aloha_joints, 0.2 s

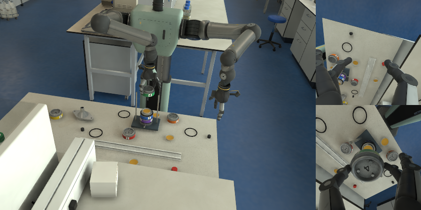R joints 107 4 -105 127 -69 5 65, 313 16 280, 0 -1 -100, -83 56 0, 75, tips 0 -50 145, 23 79 145, 0 43 147, -23 78 145. L joints 123 64 -130 103 -78 13 -45, 484 428 311, -2 -1 -100, 98 18 -2, 80, tips 0 49 145, 23 -102 129, 0 -48 146, -23 -103 129. Torso joints 882. Base. Camera 1697 246 1162, -81 -9 -58, -16 98 7
[2.151, 1.114, -2.269, 1.789, -1.364, 0.224, -0.782, 0.63, 0.000, 0.049, 0.145, 0.023, -0.102, 0.129, 0.000, -0.048, 0.146, -0.023, -0.103, 0.129, 1.862, 0.076, -1.838, 2.222, -1.209, 0.088, 1.142, 0.60, 0.000, -0.050, 0.145, 0.023, 0.079, 0.145, 0.000, 0.043, 0.147, -0.023, 0.078, 0.145, 0.882, 0.000, 0.000, 0.000]

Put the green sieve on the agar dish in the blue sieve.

[2.155, 1.116, -2.268, 1.791, -1.369, 0.225, -0.784, 0.63, 0.000, 0.049, 0.145, 0.023, -0.102, 0.129, 0.000, -0.049, 0.146, -0.023, -0.103, 0.128, 1.771, 0.038, -1.951, 2.173, -1.155, -0.043, 1.106, 0.48, 0.000, -0.027, 0.142, 0.023, 0.079, 0.145, 0.000, 0.010, 0.140, -0.023, 0.079, 0.145, 0.880, 0.000, 0.000, 0.000]
